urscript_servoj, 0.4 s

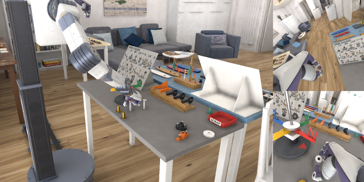R joints -12 61 -34 100 36 -15 46, 385 -314 34, 0 37 -93, 100 0 0, 22, tips 16 22 107, 17 73 107, 6 43 74, -10 40 66, -21 39 59. L joints 49 102 -26 128 85 -75 57, 419 402 513, 5 -13 -99, -94 -35 0, 0, tips 15 -38 125, 16 -56 126, 6 -44 74, -10 -40 66, -22 -39 59. Torso joints 810. Base. Camera -253 -1377 598, 50 79 -36, 85 -53 0
servoj([-0.2110, 1.0708, -0.5859, 1.7532, 0.6244, -0.2552, 0.8075]) # right
rq_move(198) # right
set_thumb([0.016, 0.022, 0.107]) # right
set_index([0.017, 0.073, 0.107]) # right
set_middle([0.006, 0.043, 0.074]) # right
set_ring([-0.010, 0.040, 0.066]) # right
set_little([-0.021, 0.039, 0.059]) # right
servoj([0.8573, 1.7724, -0.4566, 2.2358, 1.4885, -1.3137, 0.9905]) # left
rq_move(255) # left
set_thumb([0.015, -0.038, 0.125]) # left
set_index([0.016, -0.056, 0.126]) # left
set_middle([0.006, -0.044, 0.074]) # left
set_ring([-0.010, -0.040, 0.066]) # left
set_little([-0.022, -0.039, 0.059]) # left
set_torso([0.810])
set_base([0.000, 0.000, 0.0000])

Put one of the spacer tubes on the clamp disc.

rq_move(219) # right
set_thumb([0.017, 0.026, 0.107]) # right
set_index([0.018, 0.065, 0.108]) # right
rq_move(254) # left
set_thumb([0.014, -0.039, 0.124]) # left
set_middle([0.006, -0.044, 0.075]) # left
set_ring([-0.010, -0.041, 0.066]) # left
set_little([-0.021, -0.039, 0.059]) # left
set_base([0.000, 0.000, -0.0002])
